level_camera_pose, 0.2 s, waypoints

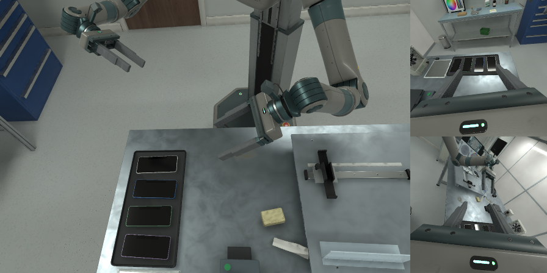R -291 591 687, 78 32 -54, -34 -52 -79, 68. L -23 662 429, -84 53 -8, -10 1 100, 103. Camera 929, -9 83 55, 99 10 0
R427648422578532446466448421068 L494666357416553492490501600103

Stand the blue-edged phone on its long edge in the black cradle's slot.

R427655417584529454484433427053 L471683353418556497497501600097
